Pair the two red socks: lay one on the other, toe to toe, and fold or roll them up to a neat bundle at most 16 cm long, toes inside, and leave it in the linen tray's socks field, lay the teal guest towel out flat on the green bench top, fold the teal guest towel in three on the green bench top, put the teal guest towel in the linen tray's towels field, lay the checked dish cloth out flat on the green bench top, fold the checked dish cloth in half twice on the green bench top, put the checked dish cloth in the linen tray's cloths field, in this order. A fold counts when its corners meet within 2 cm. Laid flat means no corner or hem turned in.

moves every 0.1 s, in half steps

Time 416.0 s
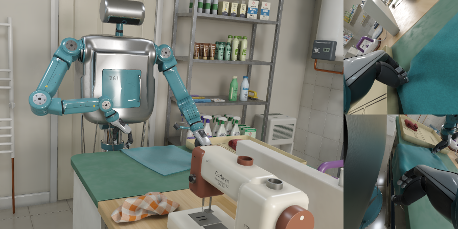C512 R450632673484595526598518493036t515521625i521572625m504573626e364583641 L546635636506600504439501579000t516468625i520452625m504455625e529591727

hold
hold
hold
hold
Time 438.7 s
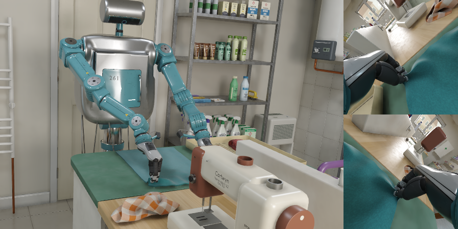C512 R495632569507599488547486413000t515535625i521551626m504551626e424562635 L547632594506599487456514589000t515465625i522449626m504450625e523578693

Rt500487499i500519501m500519499 Lt500513499i500481500m500483500
R501498498t501485500i499521499m500517500 L501500498t500516499i499479499m500480500
R500498500t500486500m500513500 Lt500514500i499483499
R501496498t500494500i500507499m500506500 L501500498t500506500i499493499m500493500
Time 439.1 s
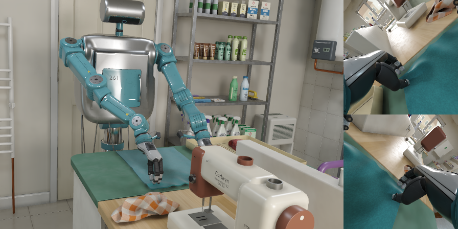C512 R495632568507599488547486413033t515523625i521571626m504570626e425560635 L547632594506599487456514589033t515478624i521429625m504430625e523577693

R499496497m500502500 L500498500t500501500i500499500
R500490500 L500494500
R496486503498500499500i500499500 L501488503498500499500
R496478505496500498500 L499476502496500498500
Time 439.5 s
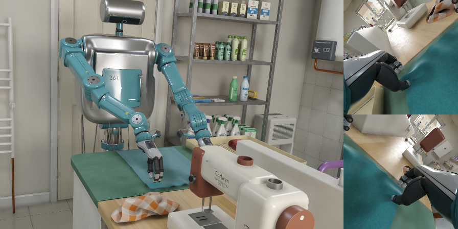C512 R495630568507599487547485413037t515521625i521573625m504572626e422561633 L547631594507599487457515589036t515479624i521428625m504428625e523578693

R495468506 L498468504
R495460506498500499500 L499460506498500499500
R496460505498500499500 L498460508496500498500
R496476503498500499500e481490484 L499476506
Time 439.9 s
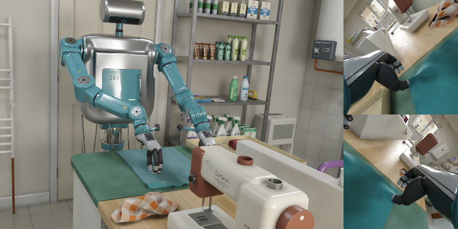C512 R494622570508599485546483413036t515521625i521572625m504572626e414561628 L547623595508598484457518588036t515479624i521428625m504428625e525579696

R499492502 L499492502
hold
hold
hold
hold
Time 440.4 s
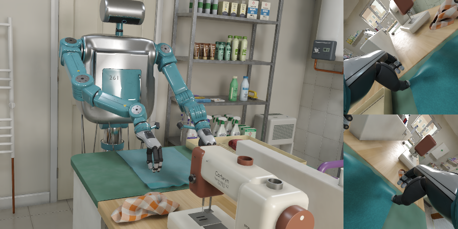C512 R494621570508598485546483413036t515521625i521572625m504572626e413560627 L547622595508598484457518588036t515479624i521428625m504428625e525579697

hold
R500498500e496506494 L500498500e506506501
Re490512488 Le511516501
Re488518483 Le511526501
R501498498e487522480 Le512530499
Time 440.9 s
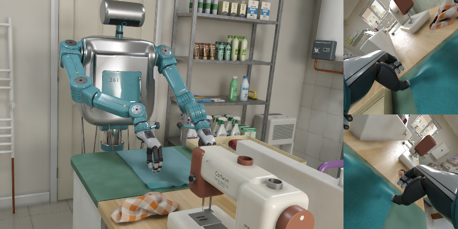C512 R494621570508598485546483413036t515521625i521572625m504572626e411562625 L547622595508598484457518588036t515479624i521428625m504428625e527582697

Re487526480 Le512534497
Re487528480 Le511536496
Re487526480 Le512534495
R500500500e491524482 Le512532495
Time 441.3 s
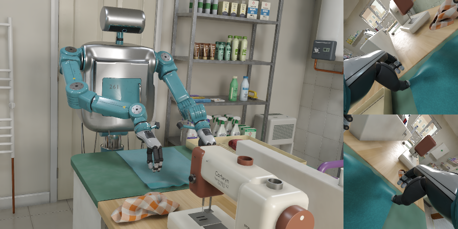C512 R494621570508598485546483413036t515521625i521572625m504572626e409568621 L547622595508598484457518588036t515479624i521428625m504428625e529590696

Re493522483 Le510528494
R500502500e495518487 L500502500e507524495
Re495514491 Le506518496
hold
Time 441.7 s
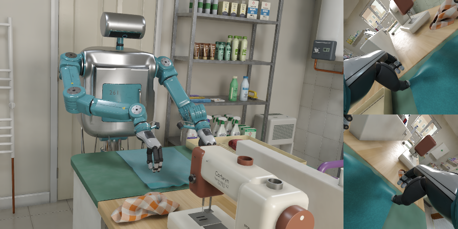C512 R494621570508598485546482413036t515521625i521572625m504572626e407572618 L547622595508598484457518588036t515479624i521428625m504428625e531595696

hold
hold
R501508498504500502500t500503500i500498500m500498500 L497508496504500502500t500496500i500504500m500504500
R502514496507500504500t500506499i500497499m500498499 L494512495507500504500
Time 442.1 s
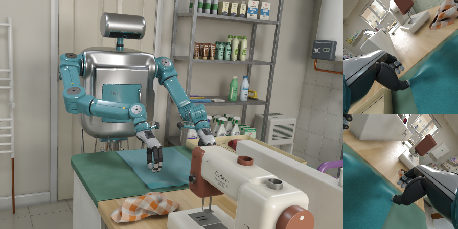C512 R494622570508599486546484413035t515521625i521572625m504572626e408572618 L546622595508599485457517589035t515478624i521429625m504428625e531595695

R501516494509500504500t500503500i500498500m500497500 L493512492509500504500t500496500i500504500m500504500
R499516493509500504500t500503500i500498500m500499500 L493512492509500504500t500497500i500504500m500504500
R499516493507498504500t501507498i500495499m500497499 L494514495509498504500t500497500i500504500m500504500
R501516494507498504500t500500499i500501500m500499500 L493514496509498504500t500497500i500504500
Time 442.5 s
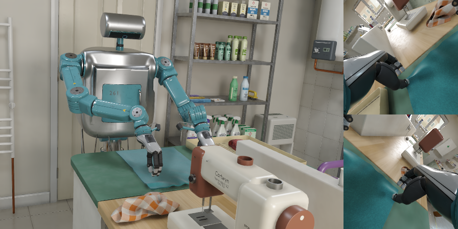C512 R494625568505600492547491412027t515526624i521568625m504569625e411572619 L545625594504600492456510589025t515474624i521434625m504434625e530593691

R499516493509500504500t500505499i500497500m500498500 L491514496509500504500t500497500m500502500
R499514493509500504500t499498501i500501501 L492512494507500504500t500499500i500501500m501500500
R498510495t500502500i500498500 L495508496505500503500t500495499i500504499m500502500
Rt500497501i500501500 L498504499t500501500i500499500m500499500
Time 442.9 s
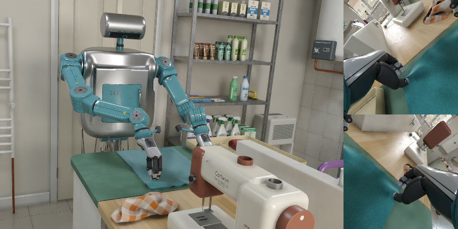C512 R493628567502600498548497412024t515528624i521567625m504567625e414571620 L543628593502600497455503589020t516471624i521437625m504436625e528591688

R500500500 Lt500495499i500503499m500501500
Lt499501501i500498501
Rt500499500 L502502501t500498500i500501500
R504506497501500503500i500499500 L502508501t500493498i500505499m500503499
R504512495 L499516502501500503500t500501500i500499500m500500501
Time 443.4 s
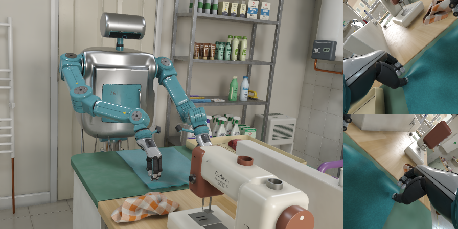C512 R493629567502600498548497412026t515526624i521568625m504567625e415571621 L543628593502600498455503589015t515468624i521438625m504437625e528591688

R504516495501500503500 L499518502
R504516497502500501500 L499516502502502501500m500498501
R505516498504500502500 L499518502504502502500t500502501
R506516496 L499518502
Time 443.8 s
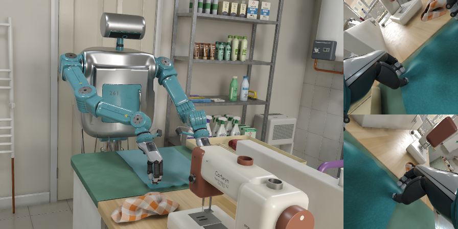C512 R494632566500600500548500412026t515526624i521567625m504567625e419571623 L543632594500600499456501590019t515470624i521436625m504436626e527592688

L499510502
L499504502
R498500499
hold
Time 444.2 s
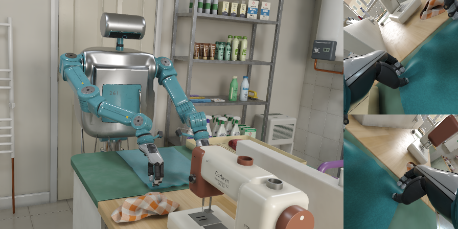C512 R495633566500600500548500412026t515526624i521567625m504567625e421571624 L543634594500600500456500590019t515470624i521436625m504436626e527592688

hold
R500502500 L500502500
R500504500
R500504500 L500504500
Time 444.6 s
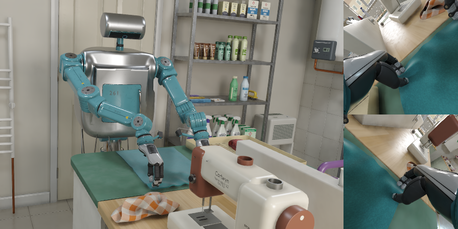C512 R495634566500600500548500412026t515526624i521567625m504567625e421571624 L543634594500600499456500590019t515470624i521436625m504436626e527592688

R500504500 L500504500
R500504500 L500504500
R500504500 L500504500
L500504500
hold
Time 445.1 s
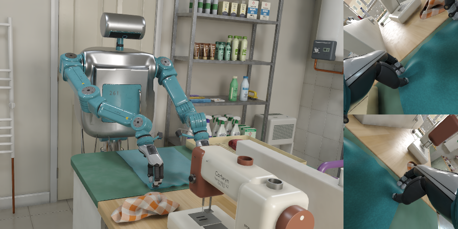C512 R495634566500600500548500412026t515526624i521567625m504567625e421571624 L543634594500600499456501590019t515470624i521436625m504436625e527592688

hold
Rt500494500i500506500m500506500 Lt500506500i500494501m500494500
R501504498t500493500i500507500 L502504496t500513499i500487500m500487499
Rt500493500i500507500m500506500 L503504495t500518499i500482499m500483499
Rt500495500i500505500m500504500 L503504495t500517499i500484499m500484499
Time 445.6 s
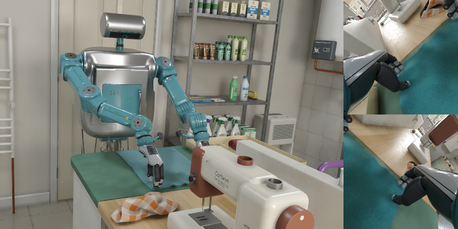C512 R495635566500600500548500412036t515521624i521573625m504572625e422571624 L543635593500600499456500590045t515483624i521423625m504423624e527592688

R502502496 L503504495t500512499i499488499
R502504496t500496501m500503501 L503502495t500507500m500494500
Rt500499501 L503502495t500494501i500501501m500499501
R501502498t500506500i500497500m500499500 L503504495t501485500i500509501m500504501
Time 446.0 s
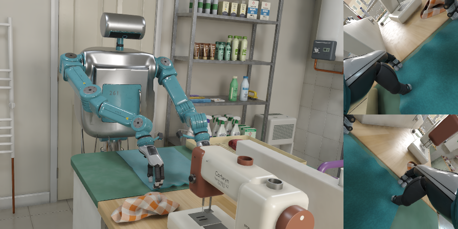C512 R495635565500600500548500412039t515520624i521575625m504574625e423571625 L544635592500600499456500590056t515488624i521417625m504417624e527591687

R502504496t501513498i500493499m500496499 L503504495t501478498i500514500m500507500
Rt501516497i500491499m500495499 L503504495
Rt501511498 Lt501488498i500508499m500505500
Rt500503499i500497500 L503504499t500496500m500504500
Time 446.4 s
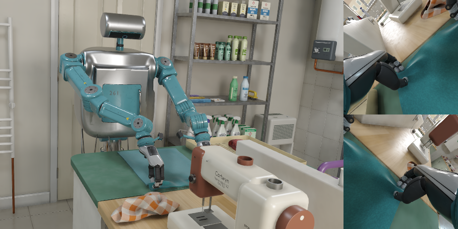C512 R495635565500600500548500412019t516534622i521567624m504569624e424571625 L544635591500600499456501590026t516468622i520429625m504424624e526590686

Rt500498501m500498501 Lt500501501i501501500
Rt499496501i500501501m500499501 Lt499503501
Rt499496502 Lt499504502m500501501
R500502500m500499500 L500502500
Rt500497501 Lt500504501i500499501
R500498500 L502500501t500502500m500501500
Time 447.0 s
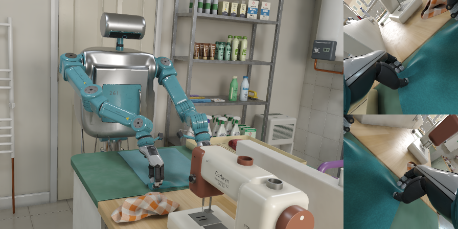C512 R495635565500600500548500412022t515530624i521567625m504568625e424571625 L544635591500600499456501590028t515471624i521429625m504426625e526590686

R499492502m500499500 L501494503t500502500
R499484502 L503484504502498501500
R498478499e489486486 L503478504
R499474502t500494500i500503500m500503500 L504472500498498499500t500508501i500497500m500499501
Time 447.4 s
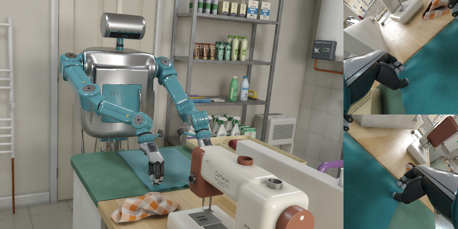C512 R495631565500600500548500412024t515529624i521567625m504567625e421569624 L545631592500600500456500590030t515473624i521429625m504427625e527589686

R500472504496502498500t500492500i500506500m500506500 L508472502497500496500t500511501i500494500m500496501
R502470505495500497500i500505500 L511468501495500496500m500496500
R501466503493500496500 L515464501493500496500
R500474500 L513472502
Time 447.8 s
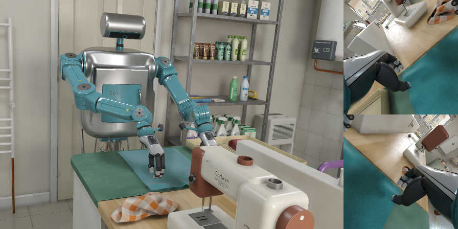C512 R495624566502600495547495412037t515521624i521573625m504573625e417568620 L547624592502600496455505589045t515483625i521423625m504423625e529589687

R500490500
hold
hold
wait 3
R500500500 L499500497
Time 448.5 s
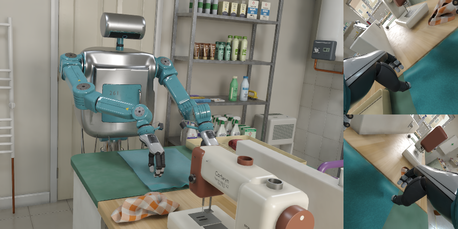C512 R495624566502600495547495412037t515521624i521573625m504573625e416568620 L548624592502600496455505589045t515483625i521423625m504423625e530589687

hold
hold
hold
R501504498t500503500i500497500m500497500 L502506496t500493500i500504500m500504500
R501510494503502499500i500498500m500499500 L504510493502502501500i500505500m500505500
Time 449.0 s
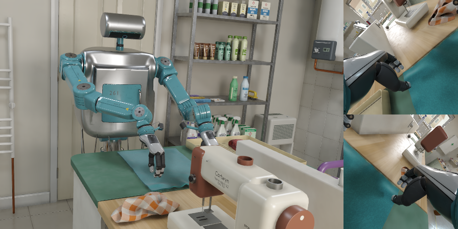C512 R495624566502600495547495412036t515521624i521572625m504573625e417568620 L548624591502600496455505589044t515482625i521423625m504424625e529589687

R501514494t500501500 L503512490502504501500i500505500
R501512494502502501500t500502500i500499500m500499500 L504514491502504501500t500499500i500502500m500501500
R503510495504504502500t500508499i500495499m500497500 L504516491502502501500t500495499i500503500m500501500
R504510495t500501500i500499500m500500501 L504514491502502501500t500499500m500502500
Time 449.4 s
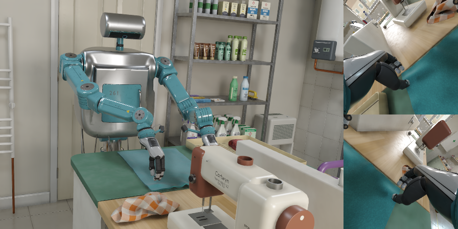C512 R496627564501600498545498411027t515527624i521568625m504570625e420568622 L548627589501600498458503591032t515475624i521429625m504428625e529587684

R502512496502502501500t500506499i500496499m500498500 L503514490502502501500t500496499i500503500m500501500
R500514496502502501500t500496501i500502501m500500501 L503514490504502502500t500501500i500501500m500502500
R499512493502502501500m500499500e519492507 L505514489502504501500
R501510494502502501500 L504512491502504501500t500502500
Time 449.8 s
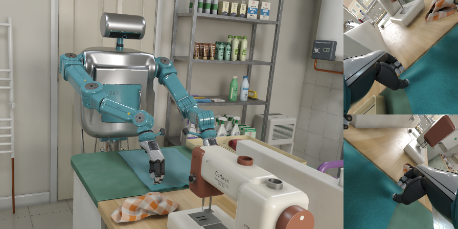C512 R496630563501600500544499410030t515525624i521569626m504570626e424567624 L549630587500600499460501592030t515475624i521431625m504430625e527584681

Ri500501500 L501508494
R501502498
hold
hold
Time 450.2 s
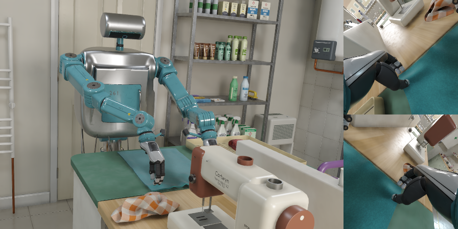C512 R496630563501600500544500410031t515524625i521570625m504570625e426566625 L549631586500600500460500592031t515476624i521431625m504430625e527583680

R500500500
hold
R500506500 L501506503
R503520499500502500500 L499514506
R503522499501502503500 L499514506
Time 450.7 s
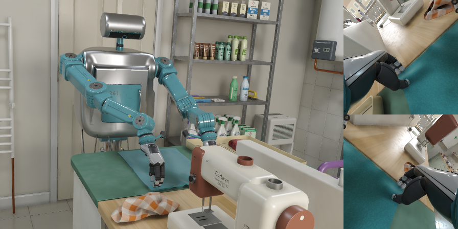C512 R496633563500600500543500410031t515524625i521570625m504570625e428567627 L549633587500600500460500592031t515476624i521431625m504430625e527584681

R502512501
L500502500
hold
hold
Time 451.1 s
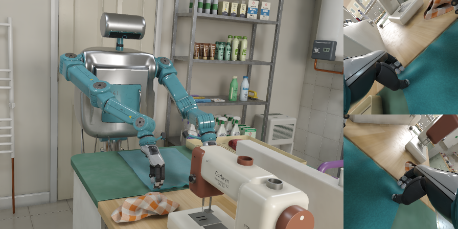C512 R496633563500600500543501410031t515524625i521570625m504570625e431566629 L549633587500600500460500592031t515476624i521431625m504430625e527584681

L500502500
R500504500 L500504500
R500508500 L500506500
R500508500 L500508500
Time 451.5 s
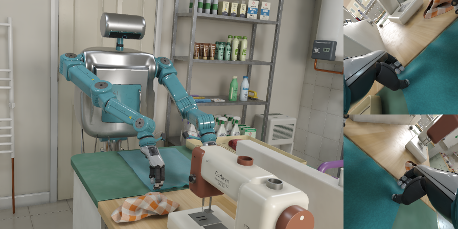C512 R496634563500600500543500410031t515524625i521570625m504569625e432566630 L549634587500600500460500592031t515476624i521431625m504430625e527584681

R502508501 L500510500
R500508500 L500510500
R500508500m500501500 L500510500
Li500499500
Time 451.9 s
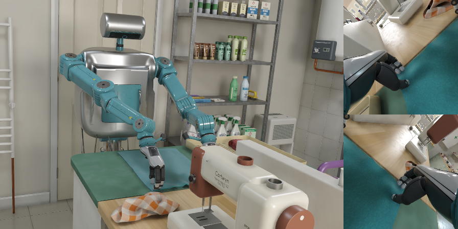C512 R496635563500600500543500410031t515523625i521570625m504569625e434566632 L549635587500600499460501592031t515476624i521431625m504430625e526584681

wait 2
Rt500504500i500498500m500498500 Lt500498500i500502500m500502500
Rt500506500i500495500m500496500 Lt500496500i500504500m500504500
R500510500 L499510502
Rt500506500i500495500m500496501 Lt500496500i500505500m500504500
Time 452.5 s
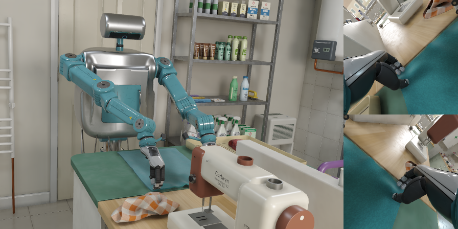C512 R496635563500600500543500410024t515527625i521566625m504566625e435566632 L549635587500600499460501592025t515474624i521434625m504434625e526585681

Rt500506500i500495500m500496501 L502512501t500496500i500504500m500504500
Ri500495500m500495500 L502512501t500496500i500505500m500504500
R500508500t500507500i500494500m500494500 L501512503502498501500t500496500i500505500m500504500
Rt500503499i500494500m500494500 L501512503t501495500i500505500m500504501
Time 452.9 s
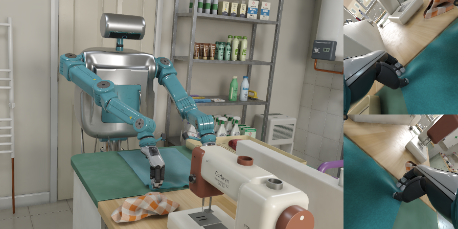C512 R496634563500600500543500410016t514530625i521561626m504561626e435566632 L549635587500600499460501591019t515472624i521438626m504438625e526585681

R498510499i500494500m500494500 Lt501495500i500506500m500504501
R498510499i500493499m500494499 Lt500494500i500507500m500504501
Ri500492499m500493499 L501512503t500494500i500508499m500505500
Ri500493499m500494499 L501512503t500493500i500503499m500506500
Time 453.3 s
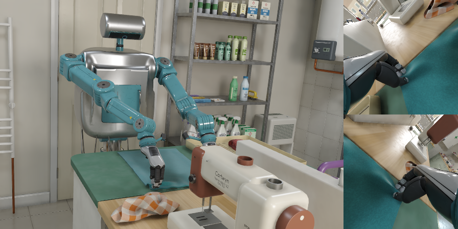C512 R496635563500600500543500410010t514530624i521554626m504556626e435566632 L549634587500600499459501591011t515468625i521441627m504444626e526585681

Rt501501500i500494500m500494500 Lt500497499m500506499
Ri500494499m500494500 Lm500506500
Ri500494499m500494500 Lm500506500
Rt501503500i500498499m500498499 Lm500505500
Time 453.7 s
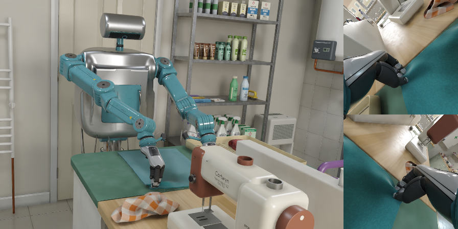C512 R496634563500600500543500410005t514529625i521549625m504550626e435566632 L549635587500600499460501591008t515468625i521441626m504450626e526585681

Rt502510498i499495498m500497498 L501510503t501495499i500504499m500501499
Rt503516496i499492497m500496497 Lt501489498i499508498m500502498
Rt503519495i499489496m500495498 L501512503t502483495i499511496m500504497
Lt502482494i499512495m500505497
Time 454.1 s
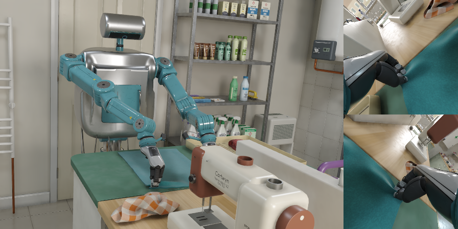C512 R496635563500600500543500410001t513532624i522548625m504549625e435566632 L549635587500600499460501591003t515465624i521444625m504450625e526585681

Rt503518495i498489496m501494498
Rt503519494 Li499510496
hold
Ri499489495 Lm501506497
Li500509497
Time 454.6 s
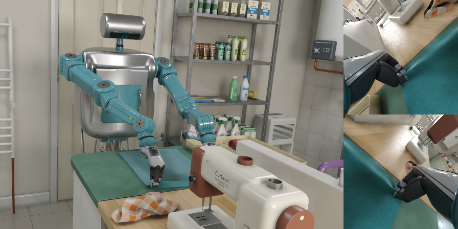C512 R496635563500600500543500410001t513532625i521548625m504549625e435566632 L549635587500600499460501591001t515463623i520446625m504449625e526585681

R500508500500500500500 L502510501
R501502498497500496500m500494497e466512474 L501504503498500499500
R499494502495500496500 L501496503496502498500
R495486506493500496500 L498488504495502497500
